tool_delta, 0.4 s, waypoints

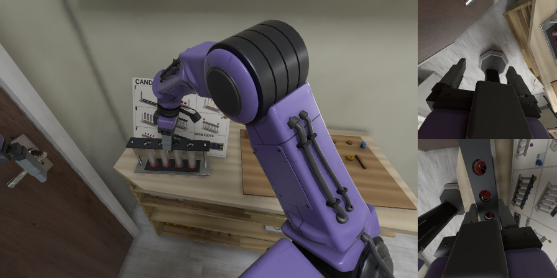R -143 433 445, -16 99 -4, 5 5 100, 48. L -412 320 195, 0 100 0, 83 0 56, 94. Base. Head -34 43. Camera 1425, 0 69 73, 100 0 0

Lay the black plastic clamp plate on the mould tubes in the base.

R499503506500501500490 L500501500 B500500500
